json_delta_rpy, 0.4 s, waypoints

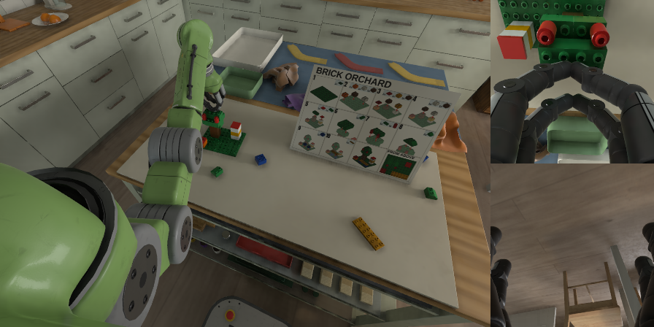R 156 -590 817, -6 -20 -98, 96 -27 0, 126, tips 18 -74 147, 18 74 147, -18 74 147, -18 -74 147. L 656 394 1012, 22 2 -98, -10 100 0, 0, tips 18 3 146, 18 -7 146, -18 -4 147, -18 6 146. Base. Head 24 52. Camera 98 28 1510, 56 25 -79, 40 -92 0

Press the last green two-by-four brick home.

{"right": {"position": {"x": 1.7, "y": 0.9, "z": 0.8}, "rotation": {"roll": -0.1, "pitch": 0.1, "yaw": 0.0}, "index": {"index_x": 0.0, "index_y": -0.1, "index_z": 0.0}, "middle": {"middle_x": 0.0, "middle_y": -0.1, "middle_z": 0.0}, "ring": {"ring_x": 0.0, "ring_y": 0.1, "ring_z": 0.0}}, "left": {"position": {"x": -0.3, "y": -0.5, "z": 5.6}, "rotation": {"roll": -0.4, "pitch": 0.4, "yaw": -0.1}, "thumb": {"thumb_x": 0.4, "thumb_y": -10.7, "thumb_z": -4.6}, "index": {"index_x": 0.0, "index_y": 16.3, "index_z": -7.5}, "middle": {"middle_x": 0.0, "middle_y": 16.3, "middle_z": -8.2}, "ring": {"ring_x": 0.0, "ring_y": -16.2, "ring_z": -7.9}}, "base": {"forward": 0.0, "left": -0.1, "turn_left": 0.0}, "head": {"pan": 0.1, "tilt": 0.0}}
